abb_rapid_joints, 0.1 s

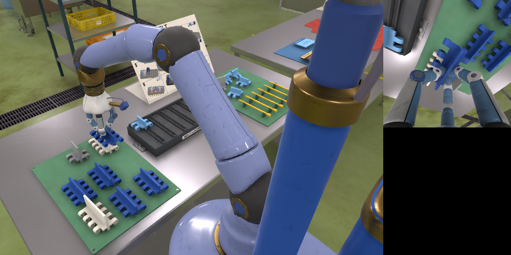R joints 3 39 14 77 -10 64 -78, 607 57 118, 1 1 -100, -1 100 1, 1, tips 0 -11 146, 6 5 144, -4 5 145. Torso joints 530. Base. Camera -131 369 725, 56 -54 -62, -69 -72 0
MoveAbsJ [3.2,39.4,14.4,76.6,-9.7,64.4,-78.2], vmax, fine, tool0;
g_MoveTo 1.0;
Set_thumb [0.0,-11.2,145.7];
Set_index [6.2,5.0,143.6];
Set_middle [-4.2,4.9,145.2];
Set_torso [530.0];
Set_base [0.0,0.0,0.0];

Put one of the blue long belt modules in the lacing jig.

MoveAbsJ [7.9,36.8,14.3,80.9,-9.3,63.0,-82.5], vmax, fine, tool0;
g_MoveTo 15.8;
Set_thumb [0.0,9.4,133.6];
Set_index [-13.4,-8.1,127.9];
Set_middle [18.3,-11.3,125.1];
Set_base [0.0,0.1,0.0];
